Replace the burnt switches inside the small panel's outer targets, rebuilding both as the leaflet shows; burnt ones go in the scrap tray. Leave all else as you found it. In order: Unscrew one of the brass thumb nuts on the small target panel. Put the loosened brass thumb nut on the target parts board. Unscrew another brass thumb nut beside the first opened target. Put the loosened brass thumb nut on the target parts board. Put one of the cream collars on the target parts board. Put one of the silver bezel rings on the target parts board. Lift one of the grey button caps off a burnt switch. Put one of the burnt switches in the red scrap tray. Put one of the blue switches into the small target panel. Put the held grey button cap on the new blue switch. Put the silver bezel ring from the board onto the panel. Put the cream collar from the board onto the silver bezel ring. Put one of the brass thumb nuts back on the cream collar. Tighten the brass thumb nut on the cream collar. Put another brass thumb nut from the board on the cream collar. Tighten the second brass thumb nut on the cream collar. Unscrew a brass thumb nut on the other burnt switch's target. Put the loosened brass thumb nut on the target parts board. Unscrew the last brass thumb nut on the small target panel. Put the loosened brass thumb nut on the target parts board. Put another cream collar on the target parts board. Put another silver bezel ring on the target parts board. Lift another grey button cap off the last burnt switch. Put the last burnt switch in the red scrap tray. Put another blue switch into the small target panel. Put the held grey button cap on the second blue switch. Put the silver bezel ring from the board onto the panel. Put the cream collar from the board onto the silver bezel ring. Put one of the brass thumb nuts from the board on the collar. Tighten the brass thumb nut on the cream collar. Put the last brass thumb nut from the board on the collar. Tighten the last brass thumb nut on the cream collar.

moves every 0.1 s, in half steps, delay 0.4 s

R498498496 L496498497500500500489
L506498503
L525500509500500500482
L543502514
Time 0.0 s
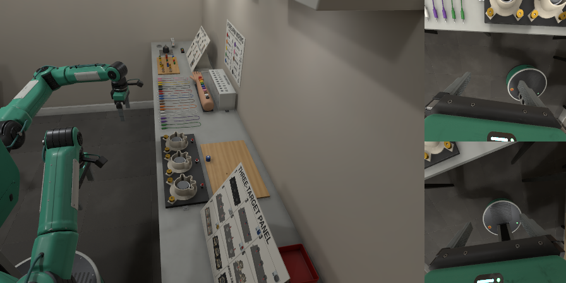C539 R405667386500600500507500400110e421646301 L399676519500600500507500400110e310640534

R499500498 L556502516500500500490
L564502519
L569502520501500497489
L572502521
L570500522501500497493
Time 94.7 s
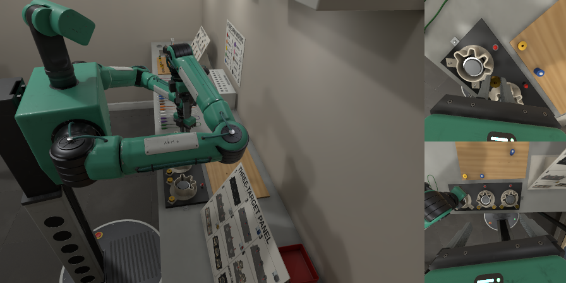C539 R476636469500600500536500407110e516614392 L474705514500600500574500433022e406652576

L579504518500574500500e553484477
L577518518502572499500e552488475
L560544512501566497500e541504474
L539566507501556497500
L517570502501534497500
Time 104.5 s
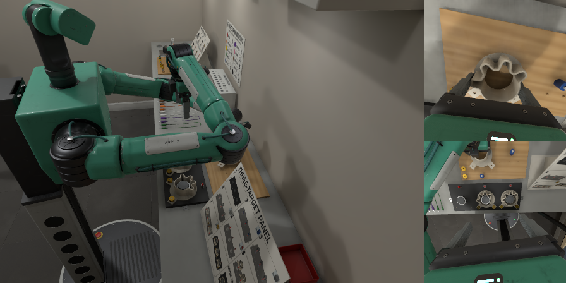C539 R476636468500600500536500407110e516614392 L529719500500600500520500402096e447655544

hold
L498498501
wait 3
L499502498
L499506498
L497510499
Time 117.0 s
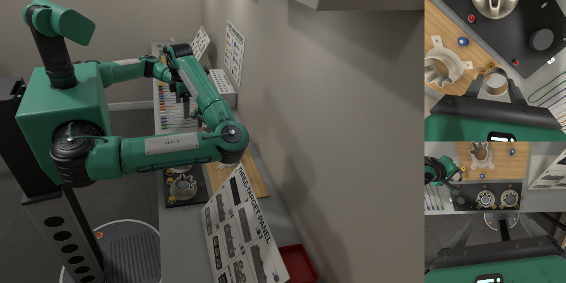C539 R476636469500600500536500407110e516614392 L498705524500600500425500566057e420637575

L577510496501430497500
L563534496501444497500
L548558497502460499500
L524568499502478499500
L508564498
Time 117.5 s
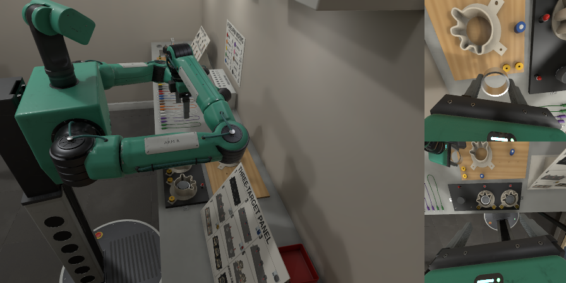C539 R476636469500600500536500407110e516614392 L518706524499600500400499504057e434639565

L500550500
L499536498
L499518498
hold
hold
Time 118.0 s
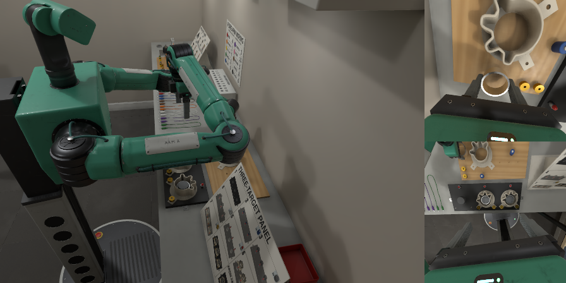C539 R476636468500600500536500407110e516614392 L528721524500600500402500478057e441647555

hold
hold
L499500498
L500502500500500500515
L500502500500500500513
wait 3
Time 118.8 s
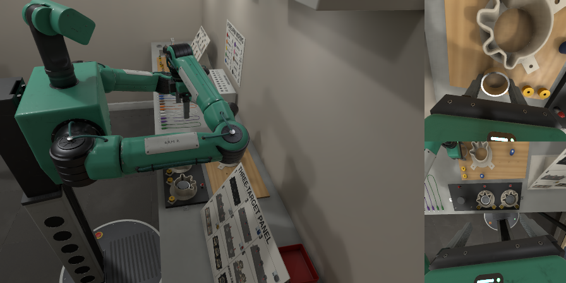C539 R476636468500600500535500407110e516614392 L528725524500600500402500479057e442650554

hold
hold
hold
L496482497e505488502
L496464497
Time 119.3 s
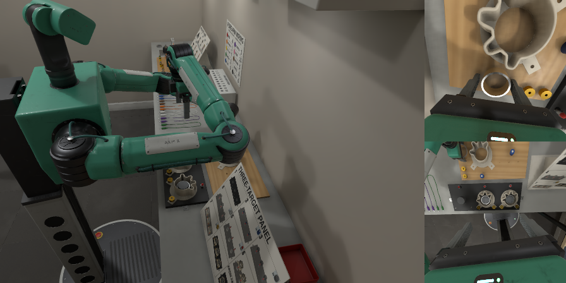C539 R476636468500600500535500406110e516614392 L528726524500600500402500478070e442650554

L499446498
L497436499498500501503
L482428500
L462428502500500500495
L438448498e461476543
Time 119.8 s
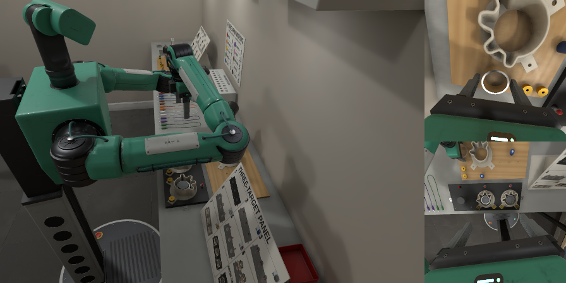C539 R476636468500600500535500407110e516614392 L528721524500600501402500478070e442646556

L419470497500500500496
L408488496
L402498497
L400502498
L400504498
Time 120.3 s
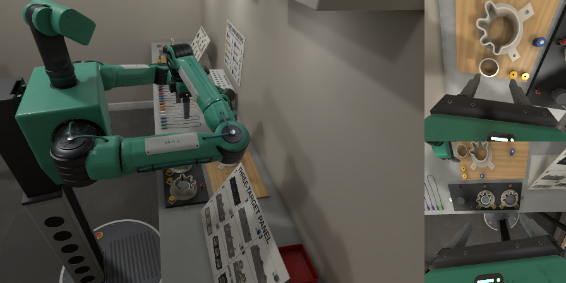C539 R476636468500600500536500407110e516614392 L520705524500600500402500478068e436641563

L400502498499500503503e433494535
L401500500501500502497
L402500499
L406502497
L410504497498500501500
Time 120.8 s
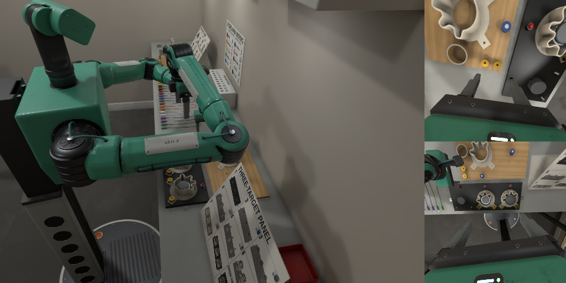C539 R476636469500600500535500407110e516614392 L495704524501600500402501478067e418641575

L414510495
L431522498
L452536498
L477536499
L492530497
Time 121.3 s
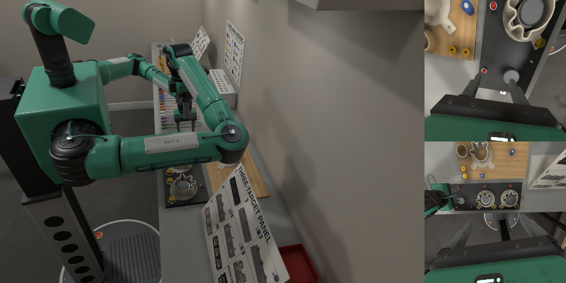C539 R476636469500600500536500407110e516614392 L470705524500600500402500478064e399639583

L499514498
hold
hold
L498498496
hold
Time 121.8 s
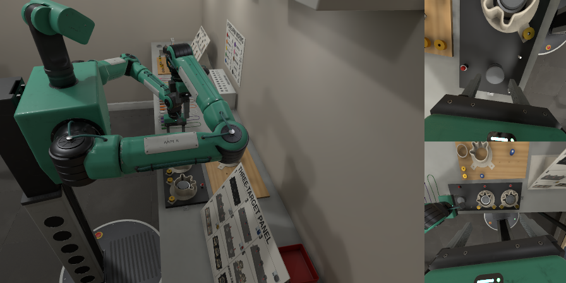C539 R476636469500600500536500407110e516614392 L459713524500600500402500478064e390641584

L498508496
L498516496
L500524496
L503528496e512508496
L501526497
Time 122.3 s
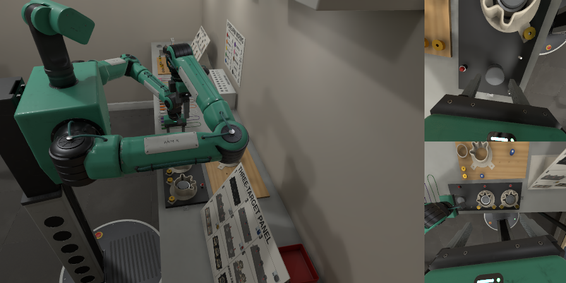C539 R476636469500600500536500407110e516614392 L459714524500600500402500478064e390641584

L499518498
L498510496
hold
hold
hold
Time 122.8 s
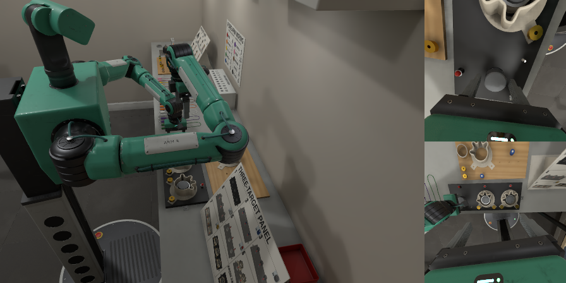C539 R476636469500600500536500407110e516614392 L459720524500600500402500478064e392643583

L499498498500500500460
L499498498500500500460
L499498498500500500460
L499498498502500499490
L499498498502500499490
L499498498500500500490
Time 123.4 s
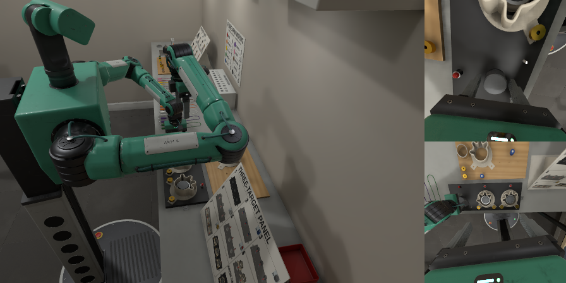C539 R476636469500600500536500407110e516614392 L459722523500600500402500478051e392644583

hold
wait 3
L499492498
L499488498
hold
hold
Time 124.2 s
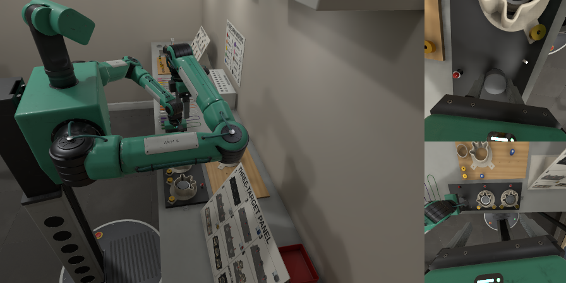C539 R476636469500600500535500407110e516614392 L459722523500600500402500478049e392644583

hold
L499482498
L497466499
L496448500
L494440505500494500500
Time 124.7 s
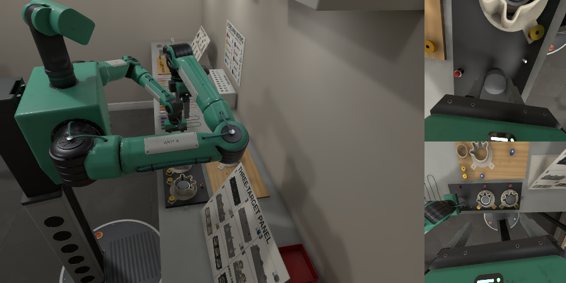C539 R476636469500600500536500407110e516614392 L459721524500600500402500478049e392643583

L488452533500478500500
L485470562500460500500
L484486569500452500500
L484494565500450500500
L485498562501448502500
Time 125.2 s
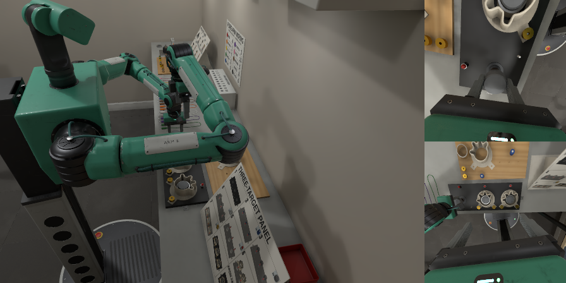C539 R476636468500600500536500407110e516614392 L458709527500600500404500472049e387638585

L485498562501448502500
L486498559502448499500
L486498559502448499500
L486496559500448500500
L488496560500448500500
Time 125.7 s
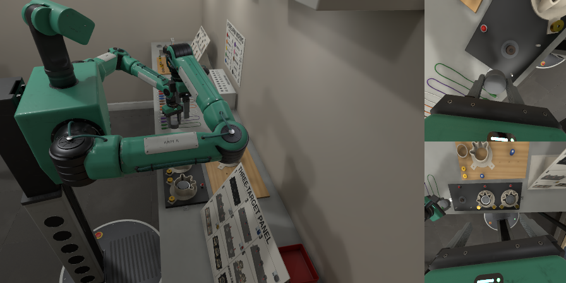C539 R476636469500600500535500407110e516614392 L454707543500600499424499435049e376634587

L489496562502448499500
L488494563502450499500
L487496561500454500500
L485498557500460500500
L487498545500472500500
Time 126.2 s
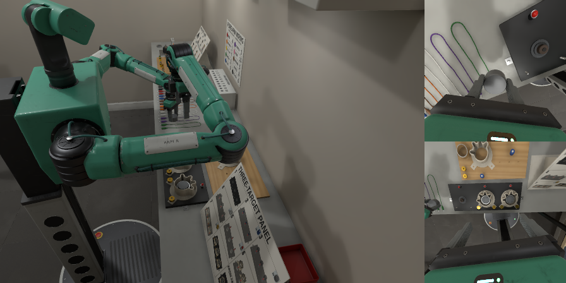C539 R476636469500600500536500407110e516614392 L451707560500600500464500407049e366630587

L492498531500482500500
L495498516503490501500
hold
L498496496500500500500
hold
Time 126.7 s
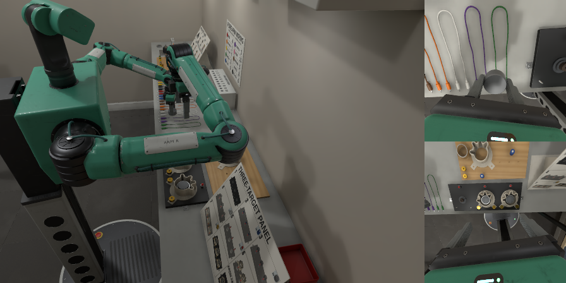C539 R476636469500600500536500407110e516614392 L448707576500600499500499400049e358627587

L499498498
R497500499
R496506509e498486505
R492516520500498500493e497472508
R487524532e494458514
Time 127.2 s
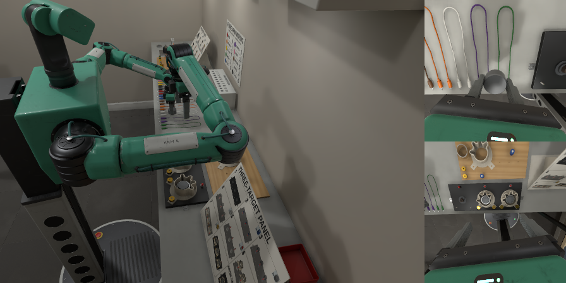C539 R476636469500600500535500407110e516614392 L448707577500600500502500400049e358627587

R483532541500498500488e491452523 Le505498502
R479538554e485452537
R479540563502496499493e482472552
R480544569502494499500e480502562
R481546571503494501493
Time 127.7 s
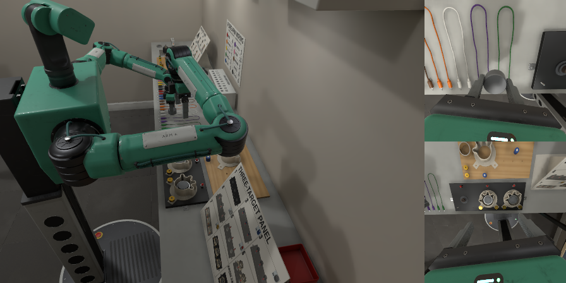C539 R474641474500600499536499407096e516609394 L448707576500600500501500400049e358627587

R478548570
R476550567502496499493
R475552565502494499500
R476550562500494500492
R477554559500494500500
